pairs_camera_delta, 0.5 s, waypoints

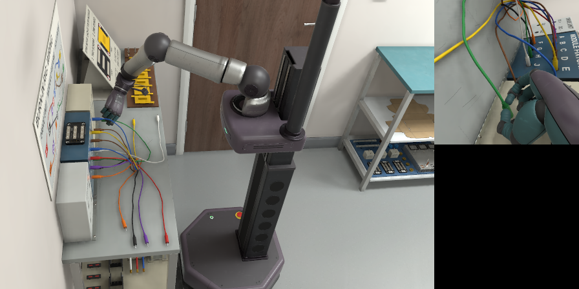R -467 -97 1849, -66 62 42, 19 68 -70, 1, tips 17 35 106, 19 57 108, 7 45 63, -10 43 56, -22 42 51. Base. Camera 1295, 11 -72 -68

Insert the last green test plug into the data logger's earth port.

position x=-7 y=-1 z=-1 rotation rx=+0.3 ry=-0.2 rz=-0.7 grip=-1 thumb thumb_x=+0 thumb_y=+5 thumb_z=-2 index index_x=+0 index_y=-4 index_z=-2 middle middle_x=+0 middle_y=+1 middle_z=-1 ring ring_x=+0 ring_y=+0 ring_z=+0 little little_x=+0 little_y=+0 little_z=+0
